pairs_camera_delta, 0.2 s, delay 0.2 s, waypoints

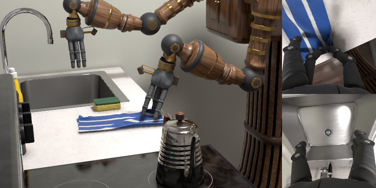R -275 -144 1993, 3 96 29, 26 28 -92, 126, tips 0 -75 145, 23 74 147, 0 74 147, -23 74 147. L 52 45 1681, -23 91 34, 27 -28 92, 0, tips 0 9 145, 23 -78 145, 0 -6 148, -23 -89 140. Camera 570, -3 -96 -29

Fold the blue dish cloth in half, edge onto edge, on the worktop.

R: position x=+0 y=+0 z=+0 | L: position x=+2 y=+6 z=+6 rotation rx=-0.1 ry=+0.8 rz=-0.8 thumb thumb_x=+0 thumb_y=-12 thumb_z=-6 index index_x=+0 index_y=+0 index_z=+0 middle middle_x=+0 middle_y=+20 middle_z=-10 ring ring_x=+0 ring_y=+0 ring_z=+0
